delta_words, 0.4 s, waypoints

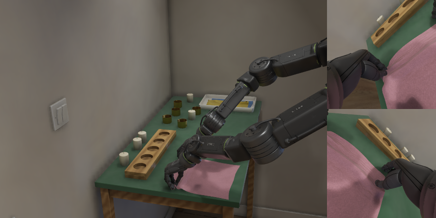R 79 737 1363, -1 100 0, -95 -1 32, 42, tips 15 33 104, 17 88 105, 4 89 105, -11 88 102, -24 86 87. L 7 736 1181, -3 100 2, 95 4 -31, 0, tips 14 -35 104, 19 -44 106, 4 -43 105, -11 -38 102, -23 -40 92. Base. Camera 749, -2 35 94, 100 5 0

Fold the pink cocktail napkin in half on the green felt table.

R left 1 down 4 near 1 tipaway 0 open 3t499498501i500500501m500500500r500500500l500501499 L left 1 down 3 tipaway 0 open 1t503470483i496520490m500506496r500500500l500500500 B500500500
